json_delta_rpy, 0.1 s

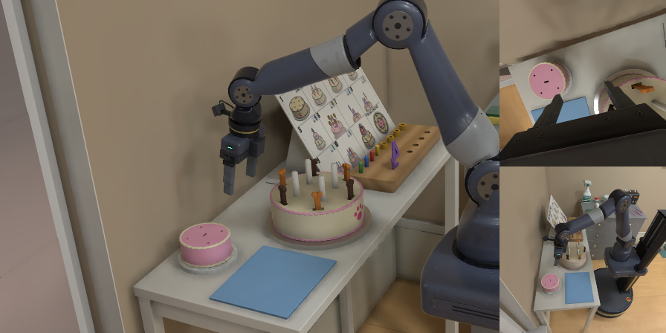R 575 139 991, 21 0 -98, 0 -100 0, 82. Base. Camera -323 1450 1740, 50 -76 -41, -85 -51 -11

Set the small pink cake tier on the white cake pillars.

{"arm": {"position": {"x": 11.6, "y": 18.2, "z": -6.3}, "rotation": {"roll": 0.1, "pitch": 2.4, "yaw": -0.1}, "grip": 1.00}}
